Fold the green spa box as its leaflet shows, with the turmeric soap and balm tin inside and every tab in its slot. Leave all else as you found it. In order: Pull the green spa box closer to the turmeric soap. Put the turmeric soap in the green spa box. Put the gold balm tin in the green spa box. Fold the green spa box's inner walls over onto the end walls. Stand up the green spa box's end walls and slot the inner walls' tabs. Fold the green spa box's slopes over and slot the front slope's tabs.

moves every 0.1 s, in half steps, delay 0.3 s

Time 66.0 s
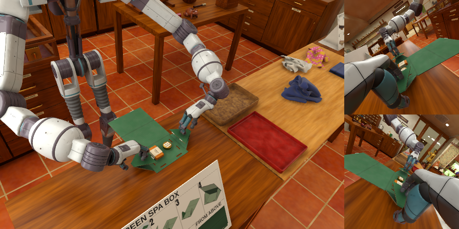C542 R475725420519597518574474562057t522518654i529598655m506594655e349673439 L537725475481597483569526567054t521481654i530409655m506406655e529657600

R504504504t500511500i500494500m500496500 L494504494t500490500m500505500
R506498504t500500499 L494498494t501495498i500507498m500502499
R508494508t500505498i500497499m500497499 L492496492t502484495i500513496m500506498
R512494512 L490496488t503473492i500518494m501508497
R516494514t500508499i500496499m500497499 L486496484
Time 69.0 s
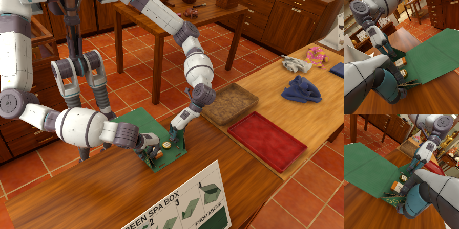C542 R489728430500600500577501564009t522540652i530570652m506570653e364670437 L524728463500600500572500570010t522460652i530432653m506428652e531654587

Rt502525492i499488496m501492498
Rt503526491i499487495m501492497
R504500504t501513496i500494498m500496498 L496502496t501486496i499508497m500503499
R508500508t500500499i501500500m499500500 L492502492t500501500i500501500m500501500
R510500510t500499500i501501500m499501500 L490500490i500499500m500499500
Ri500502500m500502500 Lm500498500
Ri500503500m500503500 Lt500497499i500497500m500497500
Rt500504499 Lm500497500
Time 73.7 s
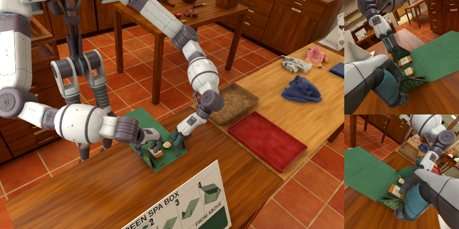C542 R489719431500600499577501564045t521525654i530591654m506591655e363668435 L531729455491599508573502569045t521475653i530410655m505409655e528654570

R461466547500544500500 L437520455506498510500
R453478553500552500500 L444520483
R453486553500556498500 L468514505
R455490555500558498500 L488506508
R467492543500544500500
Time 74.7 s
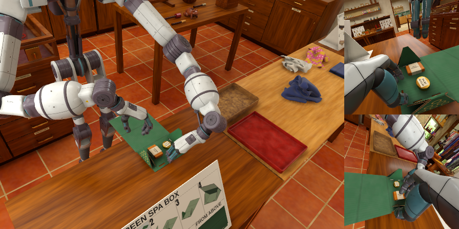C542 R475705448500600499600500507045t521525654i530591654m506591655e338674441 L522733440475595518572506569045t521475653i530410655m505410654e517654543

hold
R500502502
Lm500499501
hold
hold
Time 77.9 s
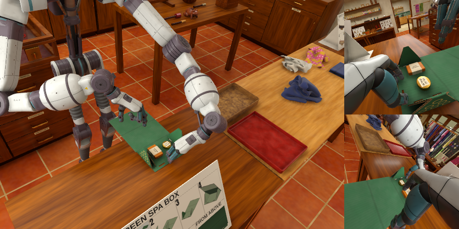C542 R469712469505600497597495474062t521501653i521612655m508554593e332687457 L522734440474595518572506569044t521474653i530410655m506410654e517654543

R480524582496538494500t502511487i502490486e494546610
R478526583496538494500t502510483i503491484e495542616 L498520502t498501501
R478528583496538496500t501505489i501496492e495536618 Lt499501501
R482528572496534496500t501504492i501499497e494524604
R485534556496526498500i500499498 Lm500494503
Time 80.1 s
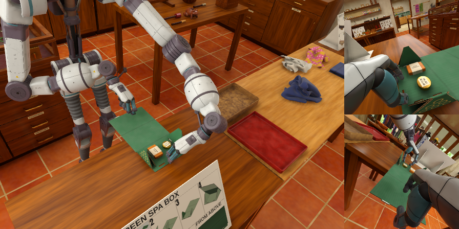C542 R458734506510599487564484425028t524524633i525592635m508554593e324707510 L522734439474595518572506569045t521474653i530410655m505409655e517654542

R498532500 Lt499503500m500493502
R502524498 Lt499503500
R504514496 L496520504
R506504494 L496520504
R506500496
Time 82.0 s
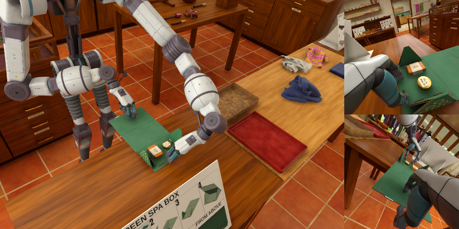C542 R458740506510599488564485425028t524524633i525592635m508554593e323706510 L522734439475595518572506569045t522475653i530410655m506409654e517654542

R510502490
R508502490e506500488
R500500498e498500500
Lt498503500
Lm500494502
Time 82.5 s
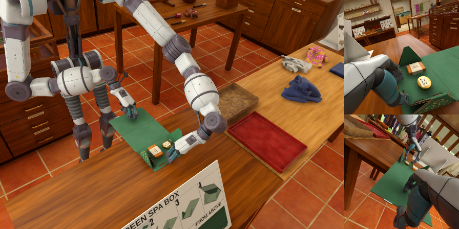C542 R460740505510599488564485425029t524523633i525592635m508554593e324707510 L522733439475595518572506569045t521475654i530410655m505409655e517654542

R502502498
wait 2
R504494498
R506486496t500501500
R506474494 Lm500495502
R506460492 Lt498503500
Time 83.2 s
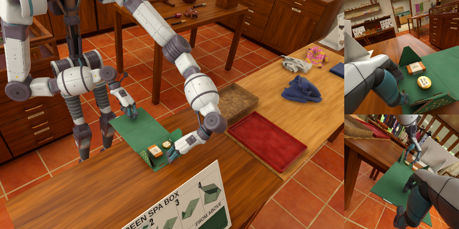C542 R460740505510599488564484425028t524524633i525592635m508554593e324707510 L522734439475595518572506569045t521475653i530410655m506409655e517654542

R510446490
R514436488e528504489
R516432482t501502498
R517434478
R517446478t501503498
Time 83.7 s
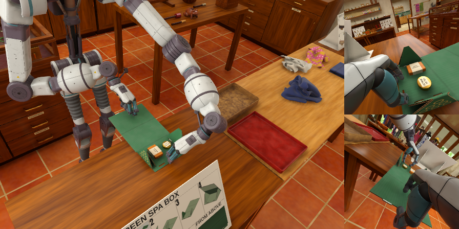C542 R460731504510599488564484425029t524523634i525592635m508554593e326707510 L522734439475595518572506569045t521475653i530410655m506409655e517654542

R518462480 Lt498502500
R521470476e532500483 L498524504
R523472471t500503499e534500479 Lm501495502
R525480469
R525488469t499502499
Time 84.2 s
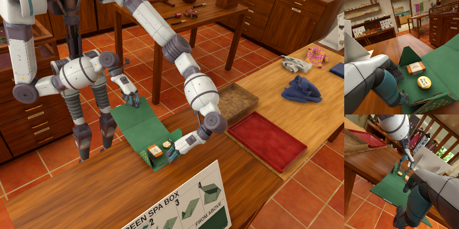C542 R464715500510599489564485425029t525524633i525592635m508554593e335708508 L522734439475595518572506569045t521475653i530410655m506409655e517654542

R525494471 L496524506
R525498471500500500500
R527498467 L496522506m499496502
R529496467t499500500
R521498476
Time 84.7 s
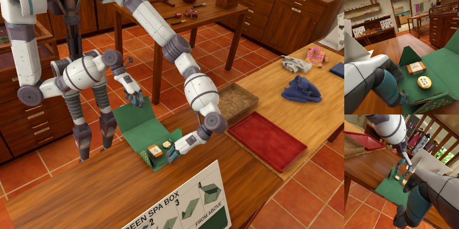C542 R469710494510599489564485425027t525525632i525592635m508554593e342708504 L522734439475595518572506569045t522475653i530410655m506409654e517654542

Rt499500501
Rt500500501
Rt500499501
R500506498i500498500
R496522504496500496500i501495500e476500499
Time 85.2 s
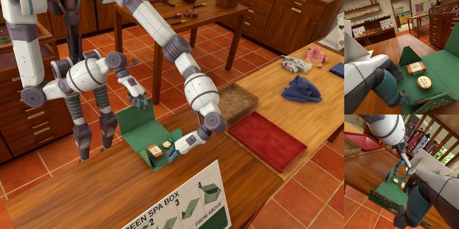C542 R474709488510599489564485425027t524525632i525592635m508554593e347708501 L522734439475595518572506569045t521475653i530410655m506409654e517654542

R492540510492500492500e456500503
R494544508488500490500i501495500e454498505
R498532504488500488500i500495500
R500524500490500490500i500495500 L496520504
R500518502492500492500i500495500 Lm500497502
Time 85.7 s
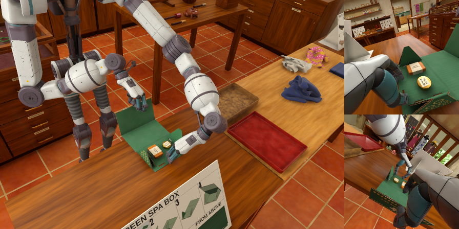C542 R473713490513598486564481425026t524524633i525588635m508554593e343708501 L522734439475595518572506569045t521475653i530410655m506409654e517654542

Ri501495500 L498522504
R502504500498500498500i500495500
R502502498i500495500
Ri500495500
Ri500495500 Lt498501501
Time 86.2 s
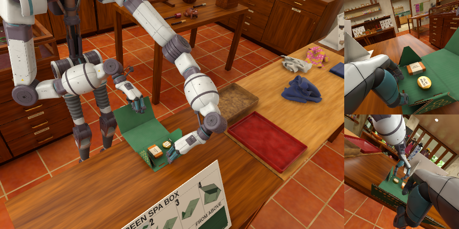C542 R472718490520595477562470427022t524524633i526581635m508554593e335707503 L522734439475595518572506569045t521475653i530410655m506409654e517654542

Ri501495500
Ri501495500
Ri501495500
Ri500495500
Ri500495500
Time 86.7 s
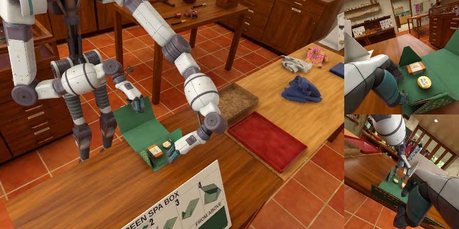C542 R472718490520595477561469427019t524524633i527573635m508554593e335707503 L522734439475595518572506569045t521475654i530410655m506409655e516654542

Rt500501500i500499499
Rt501505499i501497497m500500497 Lt498502500
Rt500509499i501495496m500499496
Rt501510498i502493496
Rt500509498i501492497m500500496
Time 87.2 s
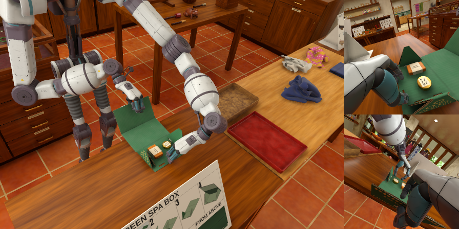C542 R472718490520595477561469427015t524524633i528566635m508554593e335707503 L522734439475595518572506569045t521474654i530410655m506409655e517654541

Rt500509497i501493498m500500496 Lm500497502
Rt500509498i501493499m500500496
Rt500509498i501494498m500500496 Lt498502500m500498502
Rt500509497i501493497m500500496
Rt501509496m500500496 Lt498502500
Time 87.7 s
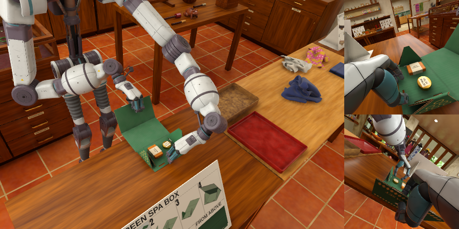C542 R472718490520595477561469427000t525536631i529558630m508554587e335707503 L522734439475595518572506569045t521475654i530410655m506409655e516654541

Rt501509496m500500496 Lt498502499
Ri501493495m500501497
hold
Rm500501498
Lm499497501
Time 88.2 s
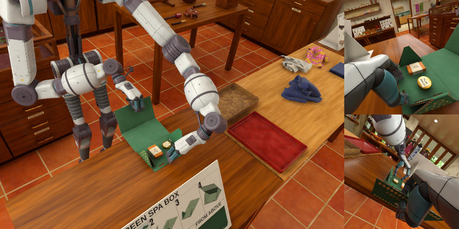C542 R472718490520595477562469428000t525538633i530558632m508554582e335707503 L522734439475595518572506569045t521475653i530410655m506409655e516654542

Lt498500501
hold
Lm499497502
R504496496502500502500
R506482492
R510470488506500504500
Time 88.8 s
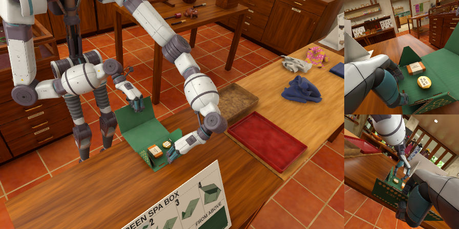C542 R472718490520595477562469428000t525538633i529558632m508556580e335707503 L522734439475595518572506569045t521475653i530410655m506409654e516654542

R512466486508500508500 Lm500498502
R516462482512500512500e554500485
R523458473518500516500
R529452465520500520500 Lt499501500
R537448461522502519500
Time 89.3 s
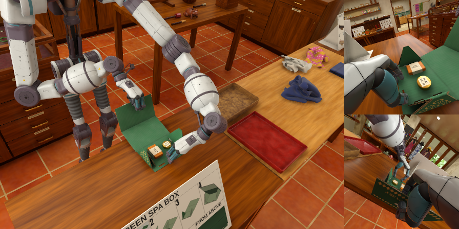C542 R474713489518596480563473427000t525538633i529558632m508556580e340707502 L522733439475595518573506569045t521475653i530410655m505409655e516654541

R543448453522502519500
R549450447520500520500 Lm500498501
R553454441520500518500e609468460
R555462441522500517500e599456434
R553470441520500518500e582444412
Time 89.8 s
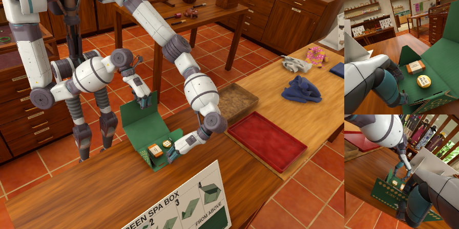C542 R480700481502600498565497424000t525538633i529557632m508557580e363705496 L522733439475595519573505569045t521475653i530410655m506409655e517654541

R551474443518502518500e568438402
R539482455514502512500e546448423 Lm500499501
R521492476
hold
hold
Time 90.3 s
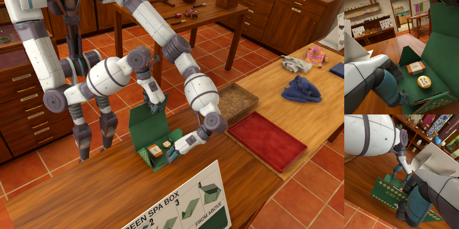C542 R492691467485597517564523426000t525538633i529557632m508557580e387693478 L522734439475595518573506569045t521475653i530410655m506409655e517654542

L496520506
hold
R500500500t500507497i501495496
R488494516496500496500t500502499i500498499m500500499e482500488 L498522506t500501501
R471492535490500492500t500499500i500501500m500500501e464510491
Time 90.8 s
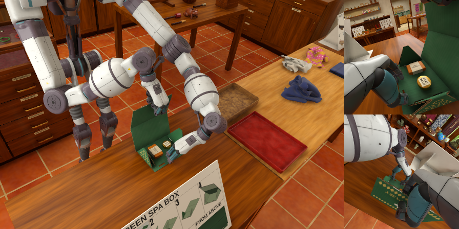C542 R494690465483596520563526427000t525538633i529557632m508557580e389690473 L522734439475595519573505569045t521475653i530410655m506409654e517654542

R453504551484502486500m500501500e438526505
R443520563480502482500t500499499m500500501
R440526569476500479500t500499499i500501500m500500499 L496522506t499502500m499500501
R440530569473500477500t500497500i500503501
R441530565476500479500t500494500i499510502m500499503
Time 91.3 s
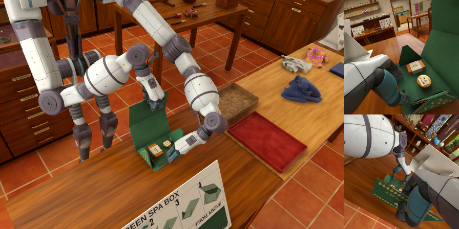C542 R489689471489599513564517425001t525537633i529559633m508557580e382693473 L522734439475595519573505568045t521474654i530410655m506408655e517654541

R445524559478500483500t500492500i498517502m500498508e416518516
R451502555482500486500t500492501i497520501m500498509e440510511
R457480551486500486500t499492502i497518501m500499508e462506513 Lt500501500
R477456535484500484500t497491508i497514501m500500505e488502504
R494448518482500484500t496490513i498512502m500500503e506498494 Lm500499501
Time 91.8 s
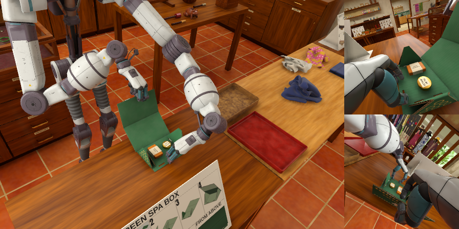C542 R474695488509599490564486425011t525531633i528568634m508556583e357701479 L522734439475595519573506568045t521475653i530410655m505409654e517654542

R504464504486500490500t497491515i497511507m500500502e512496492
Rt500491512i498508510e506498498
Rt502489507i497511516
R502502498t501489503i498510512 L498524506t500500501
Rt501492501i500506507 L498522506
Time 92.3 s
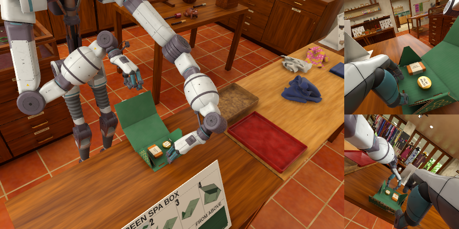C542 R468685496523594475561466428037t521516646i524592638m508554592e353701479 L522734439475595518573506568045t521475653i530410655m506409654e517654542

Rt503495500i500505502
Rt504496500i501506501m500500505 Lt500501500
Rt501492500i503513501m499504525
Rt497488500i506514501m498529551
Rt496487499i507514500m498558554 Lm500499502
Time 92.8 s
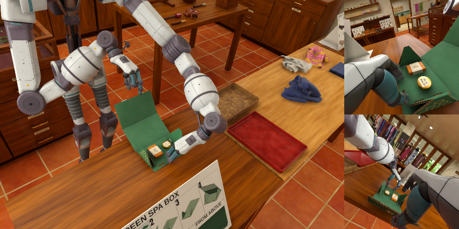C542 R468685496522594474561466428057t523503653i522606654m508554593e353701480 L522734439475595519573505568045t521475654i530410655m506409654e517654541

Rt497491498i505509499m499570535 Lt501500500
Ri503507499
Rm500525501
hold
hold
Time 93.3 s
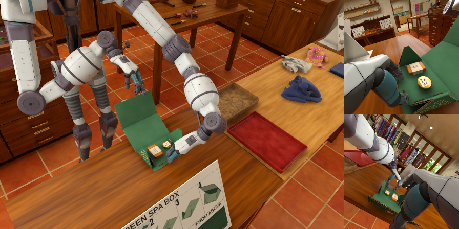C542 R468685495522594474561466428107t522488652i529626655m506606654e353701480 L522734439475595518573506568045t521475653i530410655m506409654e517654542

hold
hold
hold
hold
hold
Lm499499501
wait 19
Lm500500502
hold
hold
Lt500499500m500499501
hold
hold
hold
hold
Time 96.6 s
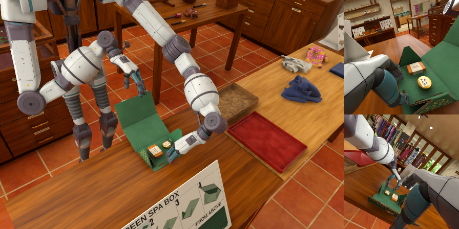C542 R468685496522594474561466428119t521486652i530629654m506630655e353701480 L522734439475595518573506569045t521475653i530410655m506409654e517654542

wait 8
Lt500499501
Lm499500502
hold
Lm499500501
hold
Lt500499500
hold
L498522504
Lt500500499
hold
hold
hold
hold
hold
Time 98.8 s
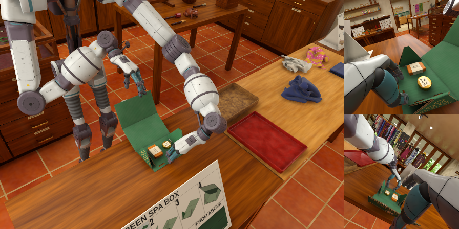C542 R468685496522594474561466428119t521486652i530629654m506630655e353701480 L522734439475595518573506568045t521475653i530410655m506409654e516654541

Lm500499501
hold
hold
Lt500499500
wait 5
Lt500499501
R490510510498500498500t500509502i500497501m500497500
R463530535492500492500t500512502i500493501m500493500
R443546553488500488500t500514502i500490501m500490500e418508518 Lt500499500
R439550559486500488500t500512500i500491500m500489500e418504518
R451556551488500490500t500509500m500489500e428502518
R469572535t500502500i500495499m500489500e440498513
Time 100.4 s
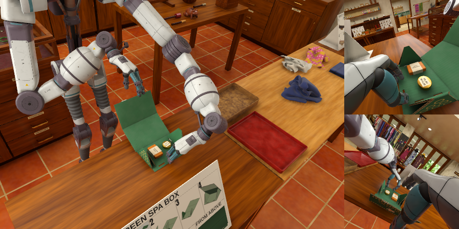C542 R465687499524593472560463429113t521493653i530625655m506628655e348701481 L522734439475595519573506568045t522474654i530410655m506409654e516654541

R488582512t500502500i500498500m500495500e456496503
R512582488i500497500m500496500e478492491
R535566465500500500500i500497500e500492482 L496522506
R555538443e521492470 Lt499500500m500500502
R562506433498500498500i500497500e533490463
